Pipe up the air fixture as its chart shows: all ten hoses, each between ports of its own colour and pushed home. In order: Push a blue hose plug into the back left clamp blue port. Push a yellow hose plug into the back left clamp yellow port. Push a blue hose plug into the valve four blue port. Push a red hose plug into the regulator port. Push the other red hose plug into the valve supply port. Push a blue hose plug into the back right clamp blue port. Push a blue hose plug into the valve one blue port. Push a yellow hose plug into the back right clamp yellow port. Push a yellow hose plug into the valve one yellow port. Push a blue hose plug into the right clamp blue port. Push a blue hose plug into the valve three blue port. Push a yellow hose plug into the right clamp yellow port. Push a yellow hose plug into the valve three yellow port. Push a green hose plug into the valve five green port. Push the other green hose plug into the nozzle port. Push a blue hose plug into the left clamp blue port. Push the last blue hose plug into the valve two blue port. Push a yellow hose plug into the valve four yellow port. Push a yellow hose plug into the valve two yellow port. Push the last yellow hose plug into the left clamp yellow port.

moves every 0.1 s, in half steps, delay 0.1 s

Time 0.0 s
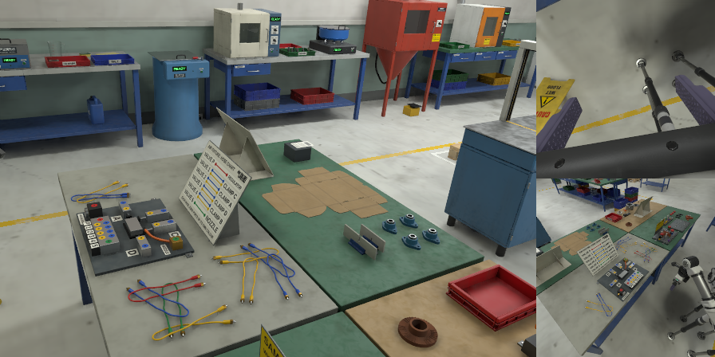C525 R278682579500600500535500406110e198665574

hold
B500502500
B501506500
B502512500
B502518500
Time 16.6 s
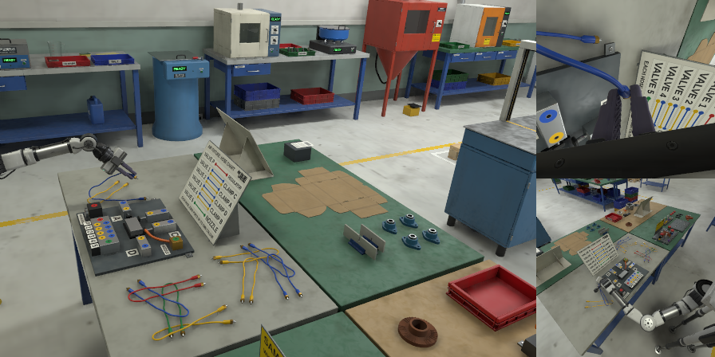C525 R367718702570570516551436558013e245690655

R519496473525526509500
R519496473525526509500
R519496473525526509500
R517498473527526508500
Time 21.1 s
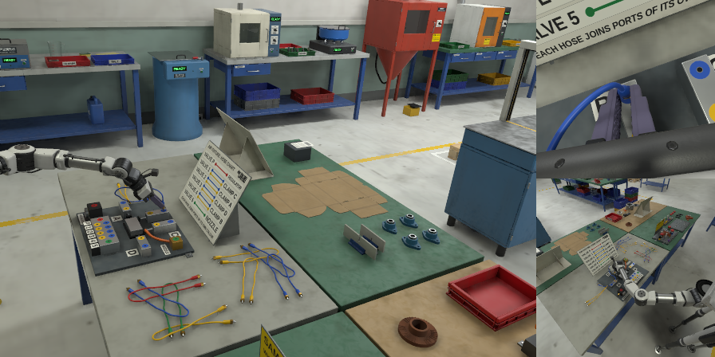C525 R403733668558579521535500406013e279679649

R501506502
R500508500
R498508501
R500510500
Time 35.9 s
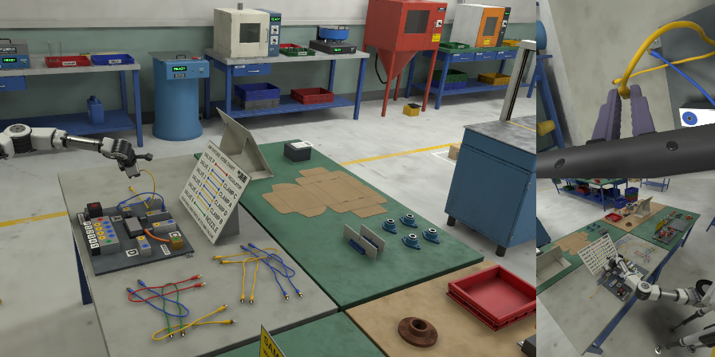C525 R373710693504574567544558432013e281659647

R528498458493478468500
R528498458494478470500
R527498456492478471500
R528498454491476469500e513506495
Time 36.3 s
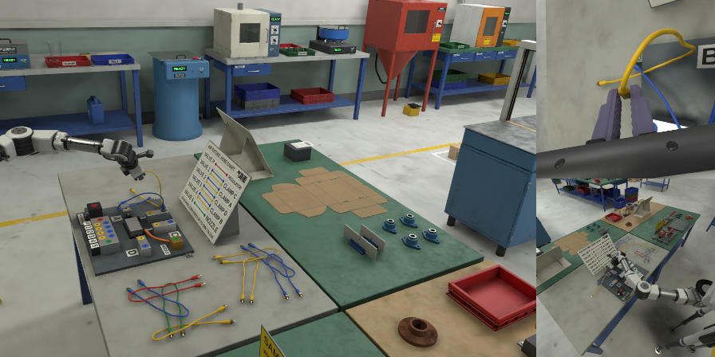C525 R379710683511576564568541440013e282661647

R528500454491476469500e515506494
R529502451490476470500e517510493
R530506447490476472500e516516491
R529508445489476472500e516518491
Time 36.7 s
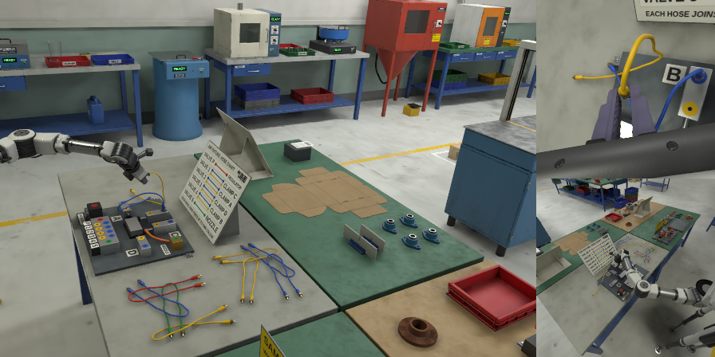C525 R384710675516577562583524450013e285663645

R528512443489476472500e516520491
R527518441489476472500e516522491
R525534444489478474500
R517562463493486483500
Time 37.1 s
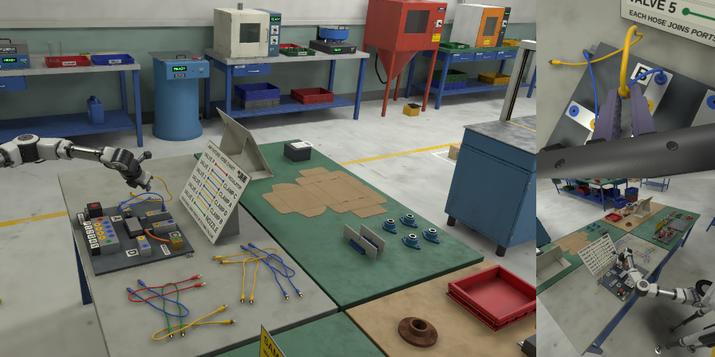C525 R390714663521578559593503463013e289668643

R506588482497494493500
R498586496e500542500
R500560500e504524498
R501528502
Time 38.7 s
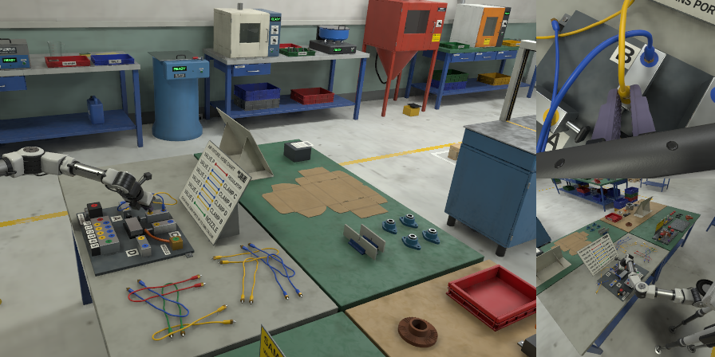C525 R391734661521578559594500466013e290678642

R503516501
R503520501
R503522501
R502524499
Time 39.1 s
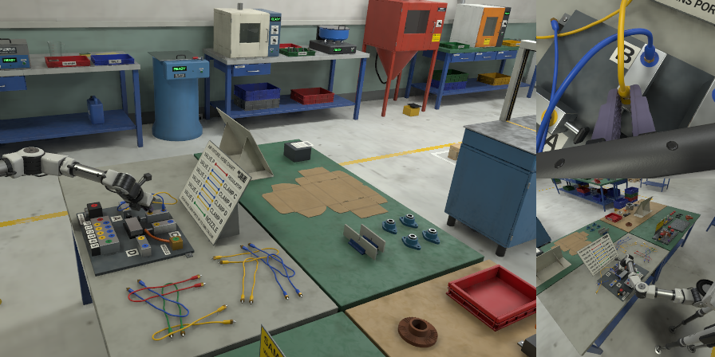C525 R391735661522578559594500466013e291679642

R502522499
R502520499
R504522498496500502500
R504524498
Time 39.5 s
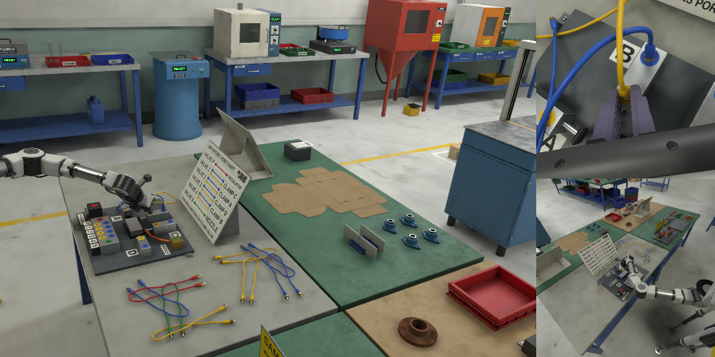C525 R391735661522577560594500466013e291679642

hold
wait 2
R503516497
R503510497
R503504497
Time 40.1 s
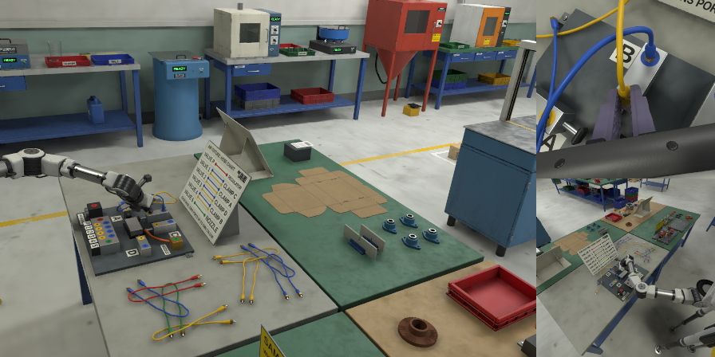C525 R391736661521578559594500467013e291679642

R501498497
R501496497
R501492497e503490501
hold
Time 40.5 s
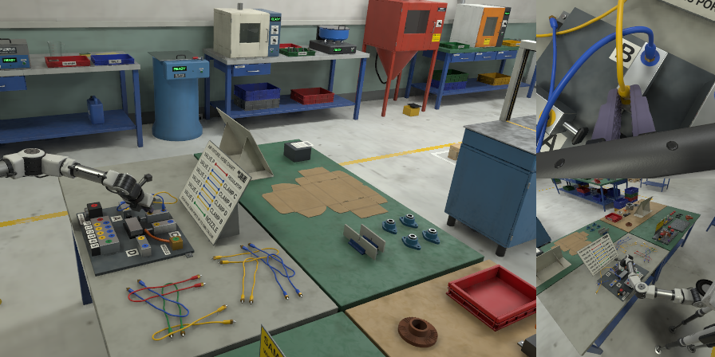C525 R391735661521579558594500466013e291679642

hold
hold
R501496497
R501498497501500497514
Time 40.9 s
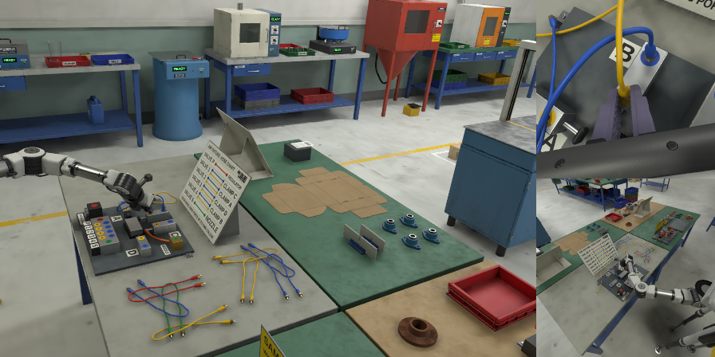C525 R391735661521579558594500466013e291678642

R501500497
hold
hold
hold
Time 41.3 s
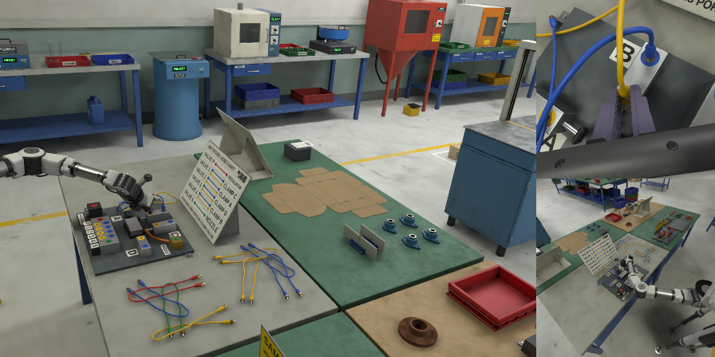C525 R391735661521578558594499466027e291679642

hold
R500498500
R496488491
R492474482
R489458474
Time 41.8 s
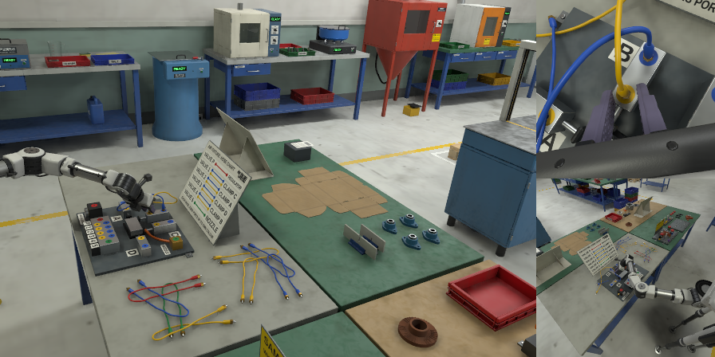C525 R391734660521578558594499466027e290678643

R490448472
R492438471
R492438475e500462500
R493448483e500466500
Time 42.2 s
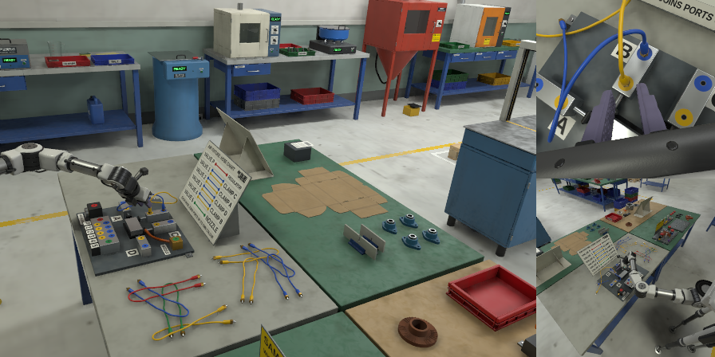C525 R389721653522578558594499466027e289672643

R496462491e499474498
R498482496
hold
hold
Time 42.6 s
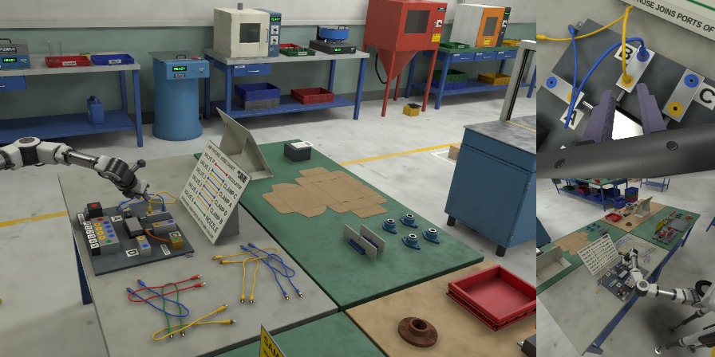C525 R388716652521578558594499466027e289669643

hold
hold
R497496503500506506500e498486501
R494488507503514512500
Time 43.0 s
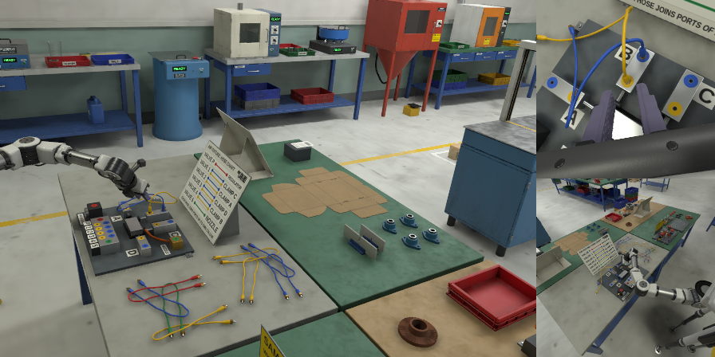C525 R388716652521579558594501465027e289668643

R490480513506522519500
R489482515507526523500
R489478520508528525500
R491478519508528525500
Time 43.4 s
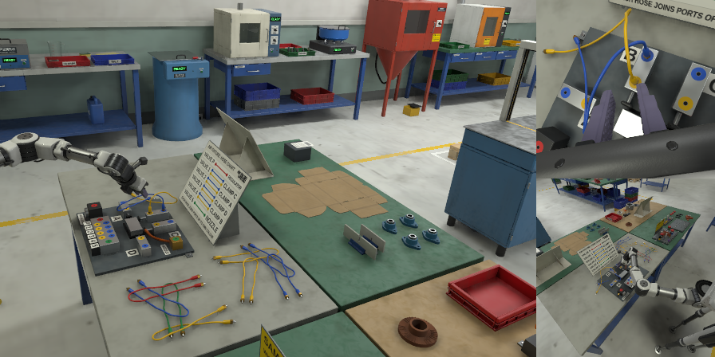C525 R387713655520579558587514452027e288663644

R491478519508528525500
R491480519508530525500e494472500
R491480519506530526500
R491482519506528526500
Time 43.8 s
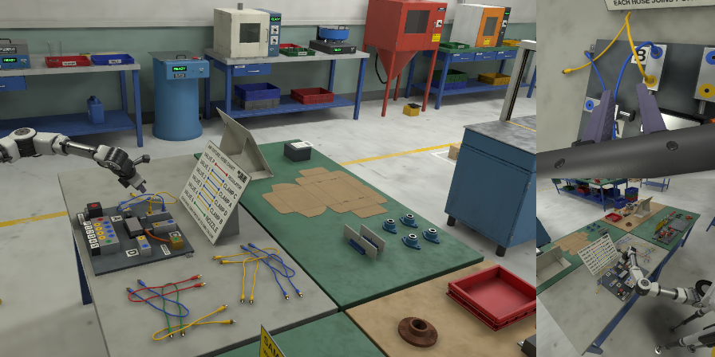C525 R384708659517579558569533435027e286658644

R492486518506528526500
R492486518506528526500
R492488518506530526500
R493490520506530526500
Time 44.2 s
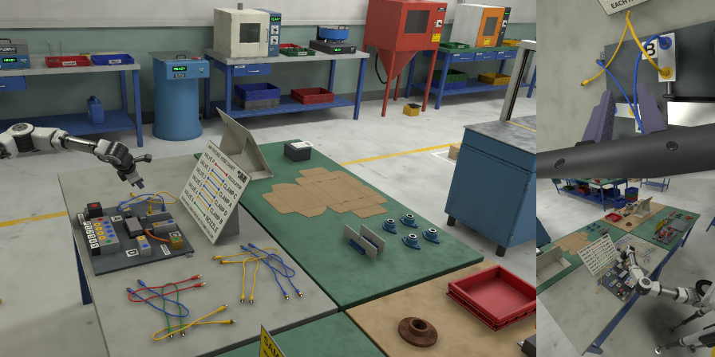C525 R383705663515580559547546425027e285655644

R491494521505530524500e494482500
R491496521505528524500
R490496522506528526500
R491498521506530526500
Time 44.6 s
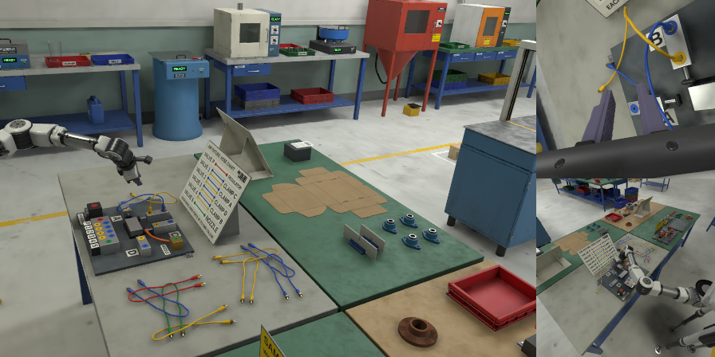C525 R381704667513580559522555420027e284652644

R493500520504530524500
R494502522504530524500
R494502522504528524500
R494502522506528526500
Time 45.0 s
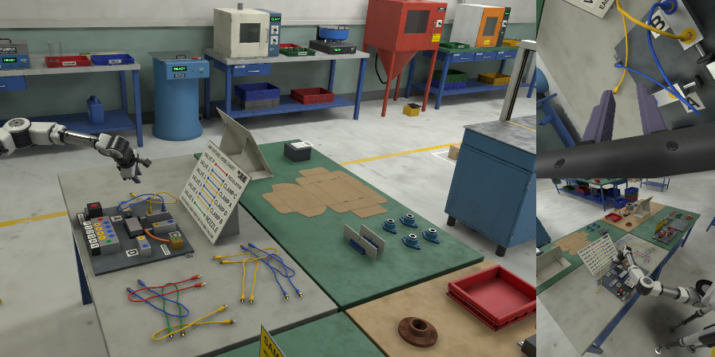C525 R380704671511580558498559419027e283652644

R493502520504530526500
R495502519504530524500e499490498
R494502522504530524500e499490498
R497502523504530524500e501494497
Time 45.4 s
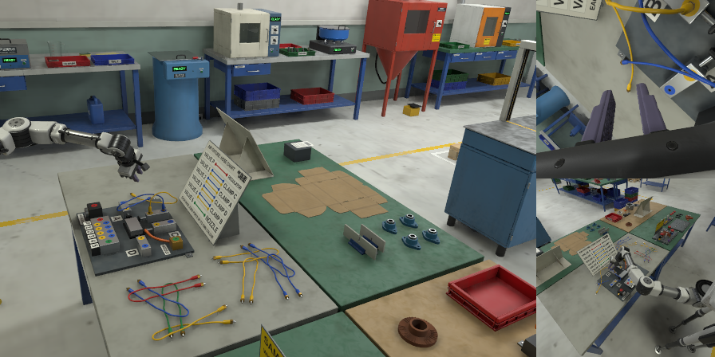C525 R378705676509580559468558425027e283650644

R497504523504530524500e502498499
R498504522504530524500
R498506522504530524500
R498508522502530525500
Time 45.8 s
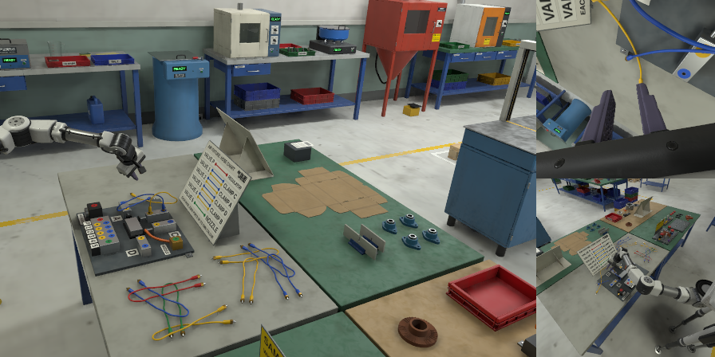C525 R378705680507581559446553434027e283650644

R498508522502530525500
R499508524504530524500
R499508524504530524500
R498510527502530525500
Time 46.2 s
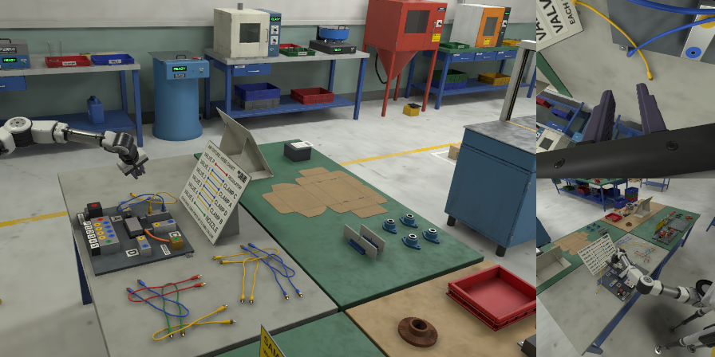C525 R378707685505581559423540451027e284651643

R500510526501530523500
R501512528501530523500
R501512528504530524500e510502494
R500516530504530524500
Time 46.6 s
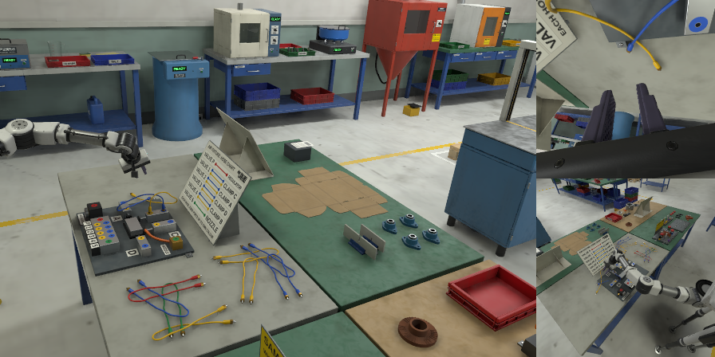C525 R377709690504581558410528467027e286653643

R502532532502530525500
R502554532502528525500
R507580532501528523500
R509592531502526521500
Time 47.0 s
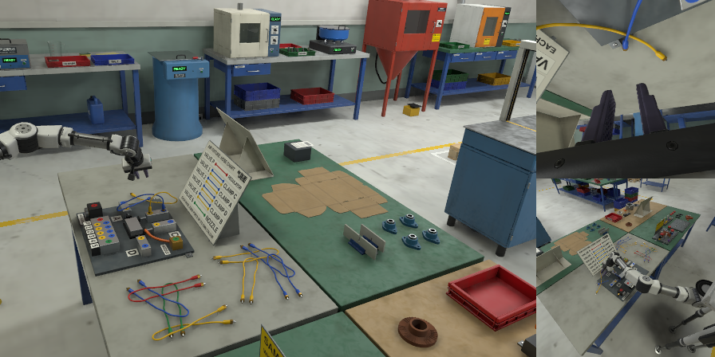C525 R378717696501581559402511487027e290659642

R507582527502522516500e525546492
R506556519503516512500
R503526512500508506500
hold
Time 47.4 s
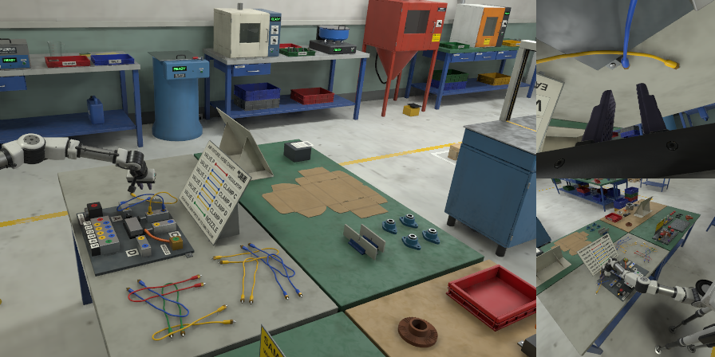C525 R379732701500581559400500500027e294667640

R501500502
hold
hold
R500506504500500500503
R498514510498502501500
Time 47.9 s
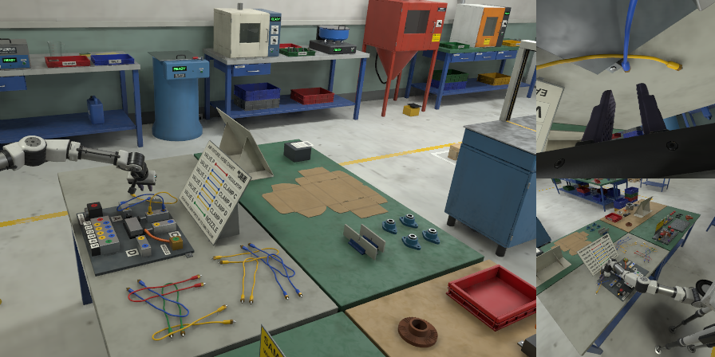C525 R379733702500581559400500501027e294667640

R496522512
R497526514496502500497
R499526518496502500500
R498526520496502500500
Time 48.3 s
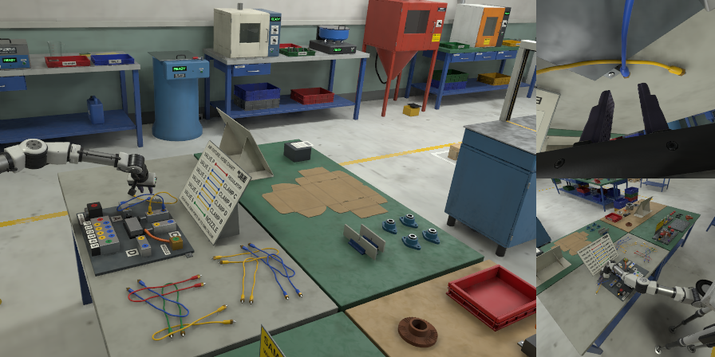C525 R378738705501582557400500502030e295671640

R498522516
R500514511497502499500
R502506504
hold
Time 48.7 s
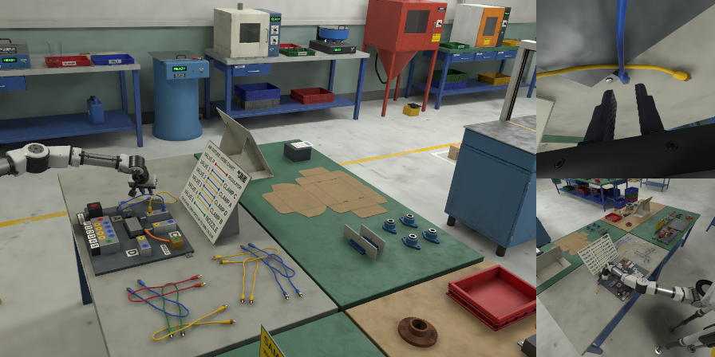C525 R378741707502583555400500503024e296674639

hold
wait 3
R499506503500498500503
R500512506
R501520508
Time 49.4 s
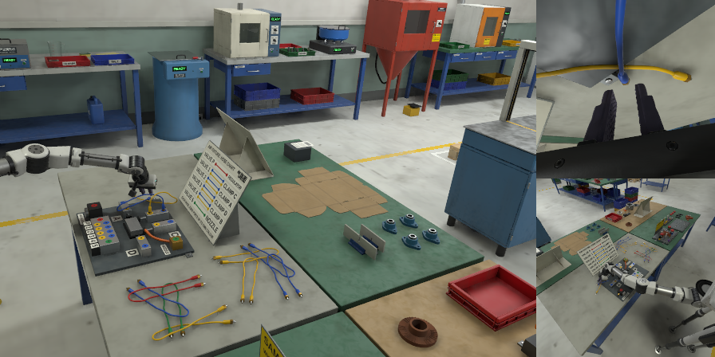C525 R378742708501583555400500503027e296675639

R502522510502500499495
R503524512
R503522512
R502516510500500500505
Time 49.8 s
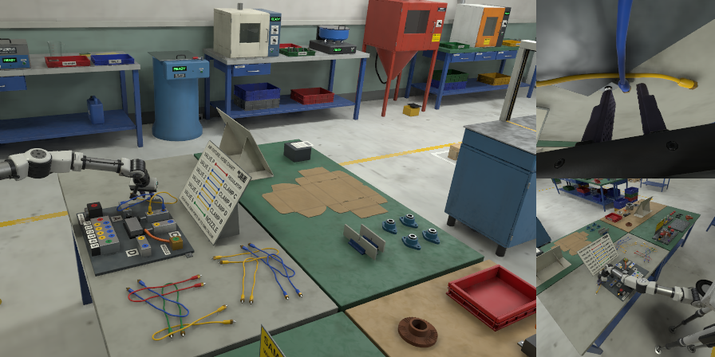C525 R379746710502583556400500502023e299679636

R499512509
hold
hold
hold
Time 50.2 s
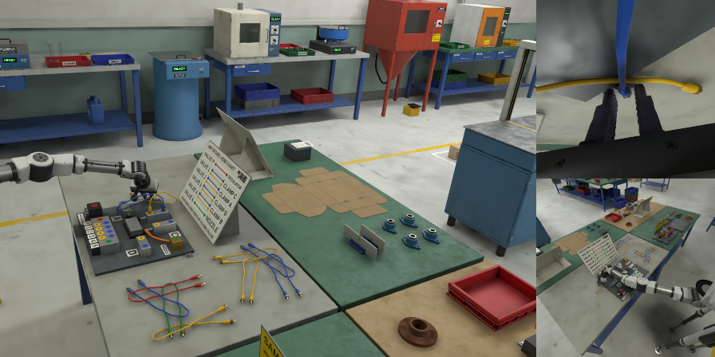C525 R379748711502583556400500502022e300681635

R500500500500500500479
hold
hold
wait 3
R502476499
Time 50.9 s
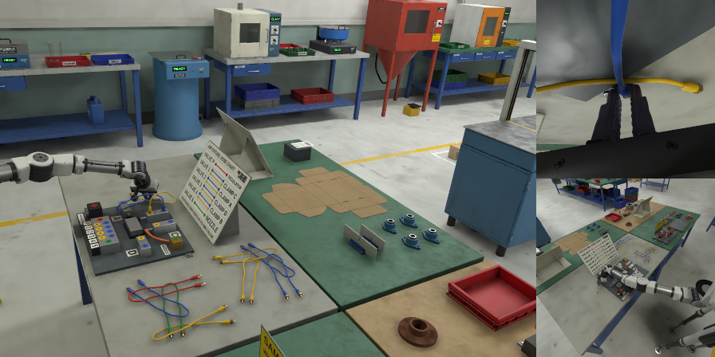C525 R379748711502583556400500502013e300681635

R502450499
R502420495
R501408487499496498500
R501404476501490491500e474430520
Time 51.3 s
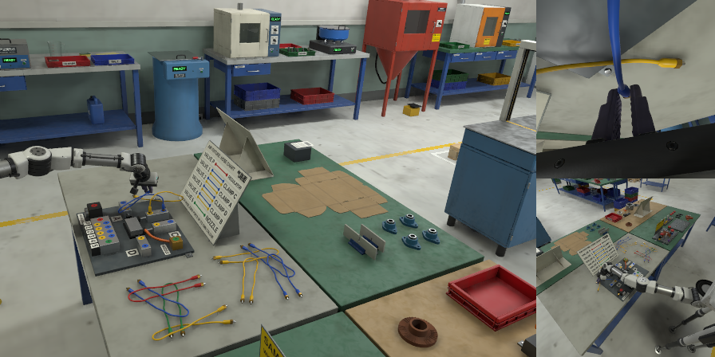C525 R379732709502583556400502501013e297673638

R501416465499482483500e467430520
R495434463499476477500
R494448464497474473500
R492460464497474473500
